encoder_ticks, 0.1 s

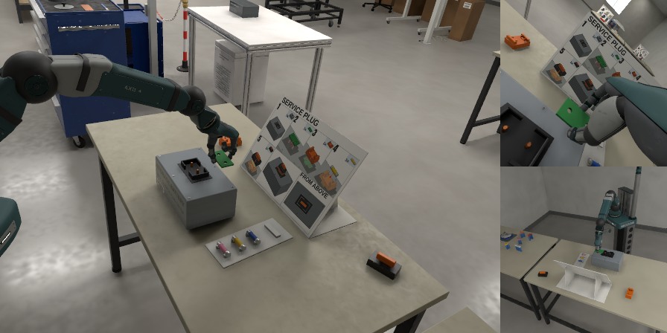R joints -43 43 71 29 4, 570 499 182, -2 4 -100, 77 64 1, 23, tips 15 21 124, 15 72 125, 6 44 67. Torso joints 608. Base. Camera 742 -511 816, -7 84 -54, 98 15 9
1560,2534,2854,2378,2094,23,15,21,124,15,72,125,6,44,67,608,0,0,2048

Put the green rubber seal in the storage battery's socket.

1560,2536,2851,2379,2094,7,15,26,124,15,66,125,6,45,67,608,-44,0,2061
